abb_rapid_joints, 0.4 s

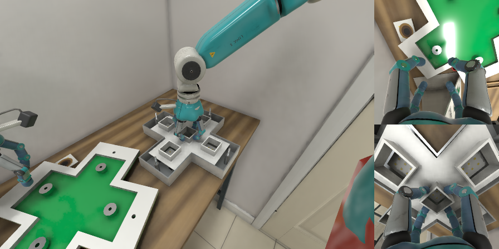R joints 64 52 -97 92 -105 54 -46, 428 -283 49, 1 0 -100, 26 -97 0, 40, tips 0 -27 122, 27 0 122, 0 27 122, -26 0 122. L joints 72 29 -87 75 -99 69 -68, 489 119 109, 1 0 -100, -64 -77 0, 62, tips 0 38 123, 37 0 123, 0 -37 123, -37 0 123. Torso joints 601. Base. Head -38 39. Camera 143 -53 386, 61 -48 -63, -62 -78 0
T_ROB_R: MoveAbsJ [63.6,52.4,-97.0,92.3,-104.8,54.1,-46.2], vmax, fine, tool0;
T_ROB_R: g_MoveTo 40.3;
T_ROB_R: Set_thumb [0.0,-26.9,122.1];
T_ROB_R: Set_index [27.4,0.0,122.3];
T_ROB_R: Set_middle [0.0,26.9,122.3];
T_ROB_R: Set_ring [-26.2,0.0,121.5];
T_ROB_L: MoveAbsJ [71.7,29.1,-87.2,75.3,-99.5,69.0,-67.6], vmax, fine, tool0;
T_ROB_L: g_MoveTo 61.6;
T_ROB_L: Set_thumb [0.0,37.6,122.9];
T_ROB_L: Set_index [37.2,0.0,122.8];
T_ROB_L: Set_middle [0.0,-37.4,123.1];
T_ROB_L: Set_ring [-37.3,0.0,123.0];
Set_torso [600.8];
Set_base [0.0,0.0,0.0];
Set_head [-38.5,39.3];

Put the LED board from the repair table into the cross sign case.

T_ROB_R: MoveAbsJ [63.8,51.3,-98.9,90.9,-104.5,52.2,-46.1], vmax, fine, tool0;
T_ROB_R: g_MoveTo 25.8;
T_ROB_R: Set_thumb [0.0,-11.1,115.2];
T_ROB_R: Set_index [3.5,-5.0,111.3];
T_ROB_R: Set_middle [4.0,7.7,114.6];
T_ROB_R: Set_ring [-7.1,-5.0,113.4];
T_ROB_L: MoveAbsJ [71.8,29.2,-87.2,75.5,-99.4,69.0,-67.5], vmax, fine, tool0;
T_ROB_L: g_MoveTo 62.0;
T_ROB_L: Set_thumb [0.0,37.0,123.0];
T_ROB_L: Set_index [36.9,0.0,122.9];
T_ROB_L: Set_middle [0.0,-37.1,123.2];
T_ROB_L: Set_ring [-37.3,0.0,123.1];
Set_torso [599.9];
Set_base [0.2,0.0,0.0];
